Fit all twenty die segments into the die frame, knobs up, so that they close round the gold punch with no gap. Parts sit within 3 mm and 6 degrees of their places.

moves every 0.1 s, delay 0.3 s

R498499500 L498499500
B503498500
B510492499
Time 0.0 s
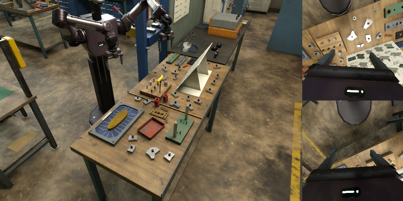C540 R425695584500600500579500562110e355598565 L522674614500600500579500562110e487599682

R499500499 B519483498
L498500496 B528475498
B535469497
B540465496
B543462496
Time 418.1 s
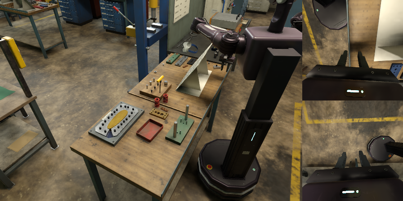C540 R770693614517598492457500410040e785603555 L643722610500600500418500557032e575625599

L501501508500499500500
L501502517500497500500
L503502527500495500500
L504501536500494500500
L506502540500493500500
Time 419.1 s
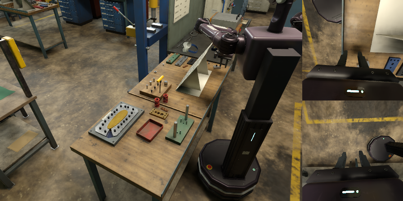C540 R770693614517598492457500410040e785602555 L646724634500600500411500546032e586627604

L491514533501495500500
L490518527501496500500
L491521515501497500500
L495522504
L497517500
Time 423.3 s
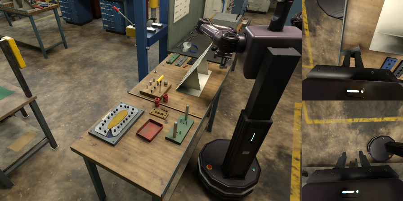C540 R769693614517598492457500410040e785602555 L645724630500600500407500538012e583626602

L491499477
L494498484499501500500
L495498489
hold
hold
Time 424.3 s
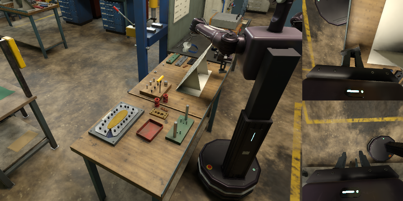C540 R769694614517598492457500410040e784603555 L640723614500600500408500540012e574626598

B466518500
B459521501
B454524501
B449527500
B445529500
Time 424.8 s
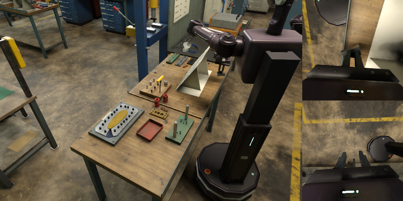C540 R760693599517598492457500410040e776603540 L630723599500600500408500540012e564626583

B443530500
B441531500
B441531500
B443530501
B446528501
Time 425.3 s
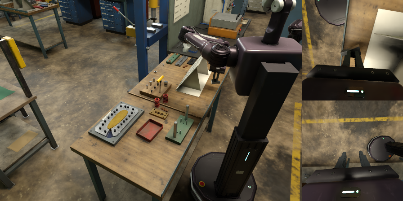C540 R742693569517598492457500410040e757603510 L612723569500600500408500540012e546626553

B449526500
B455523500
B461520500
B468517500
B476513500
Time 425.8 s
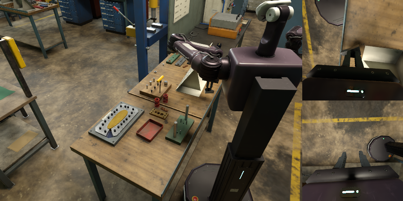C540 R725693541517598492457500410040e740603483 L595723541500600500408500539012e529626525

B485508501
B493503500
L501499500
hold
hold
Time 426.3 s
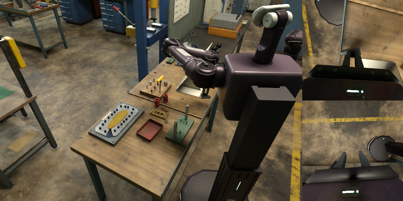C540 R717693530518598492457500410040e733603472 L588723529500600500408500539012e523626514

hold
hold
hold
hold
hold
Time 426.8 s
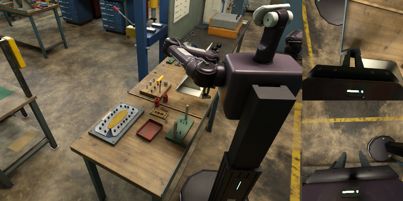C540 R718693530517598492457500410040e734603471 L589723530500600500408500539012e523626514

hold
L491498496500497500500
L480497493500494500500
L469497489500491500500
L461498486500489500500
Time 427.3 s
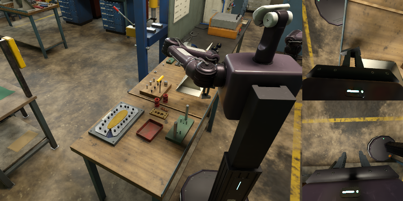C540 R718694530517598492457500410040e733603471 L587723529500600500407500538012e521626513

L457497485500487500500
L457496484500487500500e465499468
Re498499504 L458496483500487500500
L458495482500487500500e469500460
L458495481500487500500
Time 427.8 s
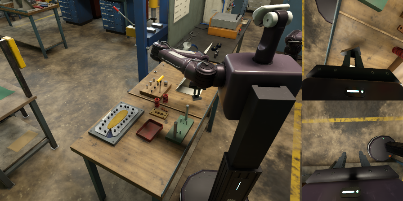C540 R718693530517598492457500410040e733602471 L567722522500600500401500517012e503626498

L460495481500487500500
L460498480500487501500
L460496482500487501500
L460495481500487500500
L460495480500487500500e491513446
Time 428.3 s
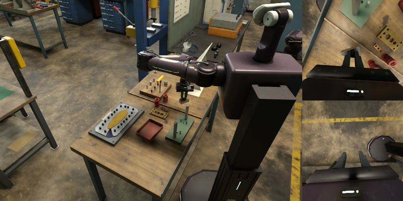C540 R718693530517598492457500410040e733602471 L544721512500600500400500492012e487628472

L461497480500487500500
L462499479500486500500
L461499478500486501500e503498456
L460499478500487501500e505490461
L460499478500487500500e507483465
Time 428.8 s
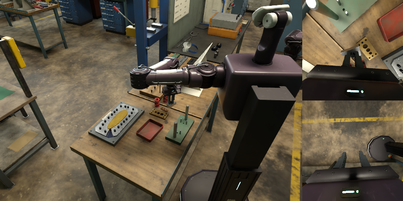C540 R718693530517598492457500410040e733603471 L522719501501600500406501466012e483634441

Re499501501 L462498477500487500500e508479470
L461497477500487501500e509475475
L460498477500487501500
L460499480500487500500
L461501479500487500500
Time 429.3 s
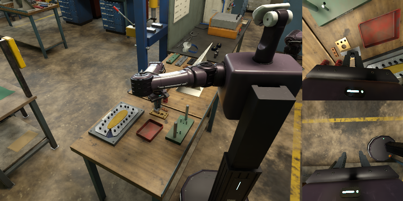C540 R718693530517598492457500410040e733603472 L500719489500600500417500444012e488624421

L462500478500487501500
L462500476500487501500
L462500476500487500500
L461500477500487500500e504501494
L461498478500487501500
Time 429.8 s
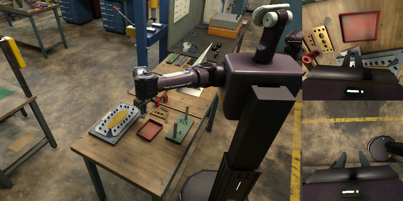C540 R718693530517598492457500410040e733602472 L477720477500600500434500425012e493620412

L462497479500487501500
L462499479500487500500
L462502478500487500500
L462501478500487501500
L463500478500487501500
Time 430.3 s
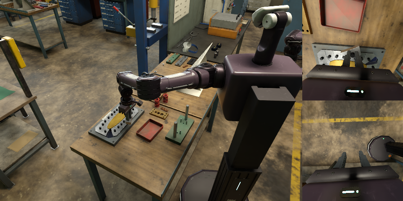C540 R718693530517598492457500410040e733603471 L455720465500600500455500411012e494620410

L463500477500486500500
L465502477500486500500
L475509484500488501500
L487515492500491501500
L496514497500494501500
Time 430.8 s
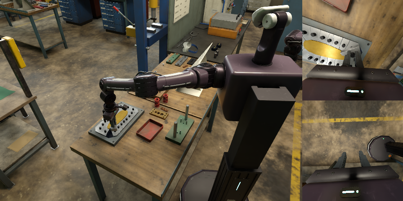C540 R718693530517598492457500410040e733603471 L434722453501600500480500402012e491621416

L500509498500496501500
L501503499
hold
hold
hold
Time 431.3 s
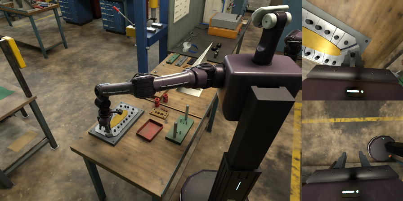C540 R718693530517598492457500410040e733603471 L430729451499600500491500400012e489625418

L501499499
hold
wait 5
L501500499500499499500
L501502499
L501503499
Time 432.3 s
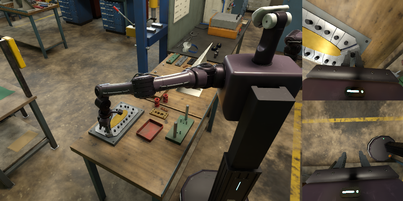C540 R718693530517598492457500410040e733603471 L431729451500600500491500400012e489625418

L501503500
L501502501
L501501502
L500500502
L500499502
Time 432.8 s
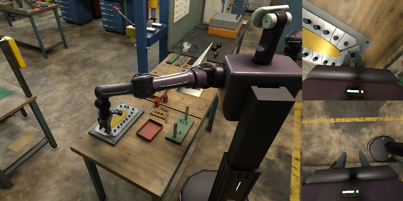C540 R718693530517598492457500410040e733603471 L431732451501600500492500400012e488626420

hold
hold
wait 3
L502498499
hold
hold
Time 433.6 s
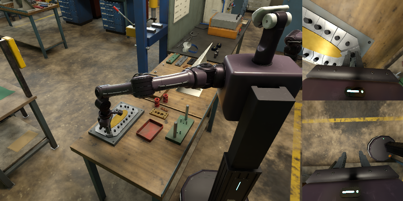C540 R718693530517598492457500410040e733603471 L430732452501600500492500400012e488627421

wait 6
L501499499
L501500499
L501500500
L501500500
L501501499
L501501499
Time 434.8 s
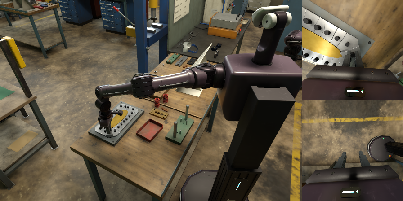C540 R718693530517598492457500410040e733603471 L431733452501600500492500400012e488627421

L501502500
L501503500
L501502499
L501501499
L502501499
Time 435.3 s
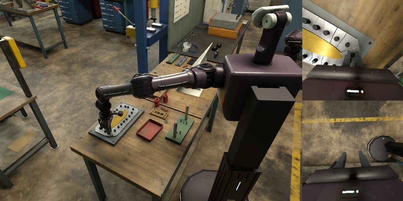C540 R718693530517598492457500410040e733603471 L431734452501600500492500400012e487627422

L502501499
hold
L502499499
hold
hold
